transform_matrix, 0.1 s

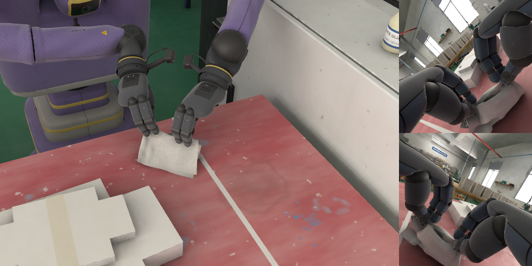R 632 36 873, 51 6 -86, 76 -50 42, 0, tips 18 26 105, 26 38 105, 7 38 105. L 682 90 872, 20 -29 -93, -60 72 -35, 0, tips 17 -30 106, 26 -43 106, 7 -43 106. Camera 1275 -193 1451, -67 36 -65, 44 90 4
right matrix: 0.402 0.758 0.514 0.632 0.864 -0.500 0.061 0.036 0.303 0.419 -0.856 0.873; gripper: 0.000; thumb: 0.018 0.026 0.105; index: 0.026 0.038 0.105; middle: 0.007 0.038 0.105
left matrix: -0.776 -0.598 0.201 0.682 -0.630 0.719 -0.293 0.090 0.031 -0.354 -0.935 0.872; gripper: 0.000; thumb: 0.017 -0.030 0.106; index: 0.026 -0.043 0.106; middle: 0.007 -0.043 0.106

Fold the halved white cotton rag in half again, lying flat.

right matrix: 0.407 0.763 0.502 0.625 0.860 -0.505 0.070 0.043 0.307 0.404 -0.862 0.872; thumb: 0.019 0.041 0.100; index: 0.026 0.030 0.100; middle: 0.007 0.035 0.103
left matrix: -0.776 -0.601 0.189 0.675 -0.630 0.724 -0.281 0.097 0.032 -0.337 -0.941 0.870; thumb: 0.021 -0.064 0.088; index: 0.026 -0.022 0.092; middle: 0.007 -0.031 0.099
